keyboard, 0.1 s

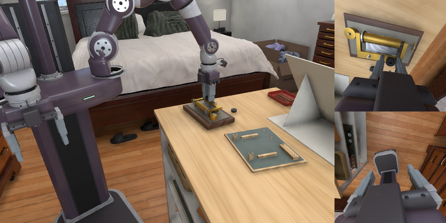R -333 320 486, 0 100 0, -82 0 -58, 94. L 151 429 963, 0 100 0, -41 0 91, 33. Base. Camera 505, -3 45 89, 100 7 0

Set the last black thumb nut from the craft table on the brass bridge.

L> r4
